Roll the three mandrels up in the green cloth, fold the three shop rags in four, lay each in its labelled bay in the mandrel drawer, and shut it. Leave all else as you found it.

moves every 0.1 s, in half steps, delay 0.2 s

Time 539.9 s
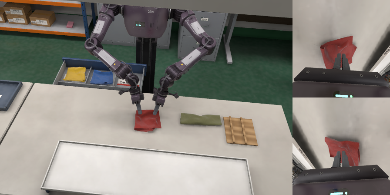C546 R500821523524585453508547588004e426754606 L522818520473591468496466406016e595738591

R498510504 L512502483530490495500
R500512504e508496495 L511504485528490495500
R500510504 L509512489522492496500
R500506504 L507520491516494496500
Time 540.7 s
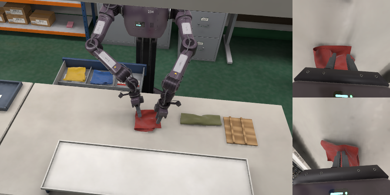C546 R499826523524585453508547588004e426755607 L526824513479598498507499400033e561735583

R500508504 L505516506
R502508504 L503516508
R500506502 L503512508
R500504502 L501508508
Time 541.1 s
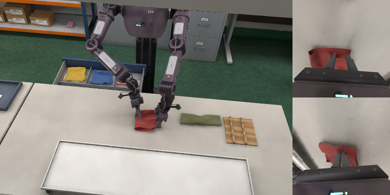C546 R499828523524585452508547588004e426756607 L526829512480598499507500400033e551737584

hold
L503504510
hold
hold
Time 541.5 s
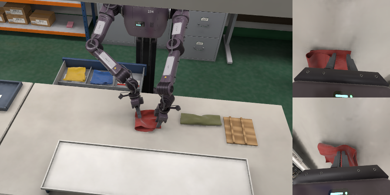C546 R499828523524585452508547588004e426756607 L526830512480598498507500400033e550737584

L503504510500500500496
hold
hold
hold
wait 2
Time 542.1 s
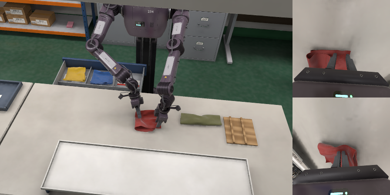C546 R499828523524585452508547588004e426756607 L526830512480598498507500400029e550737584

L503504512500500500495
L501504514e518500496
L502504516500500500495e528496495
L502504518e524498498
L502504518502500500495e518502498
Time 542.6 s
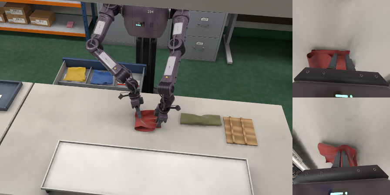C546 R499828523524585452508547588004e426756607 L526830512480598498507499400020e554736584

Le514502499
L504504516500500500495e510506501
L504504516e508506501
L504504516502500500496
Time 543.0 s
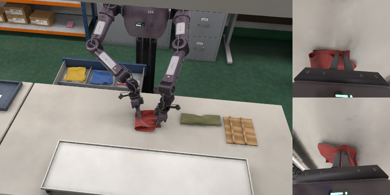C546 R499828523524585452508547588004e426756607 L526830513480598498507499400013e559736583

L504504516
L502504516500500500496
L504504516
L504504516500500500495
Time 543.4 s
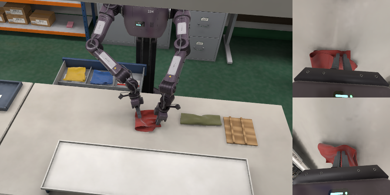C546 R499828523524585452508547588004e426756607 L526830515479598498507499400009e562736583

L503504514502500500495
L503504512
hold
hold
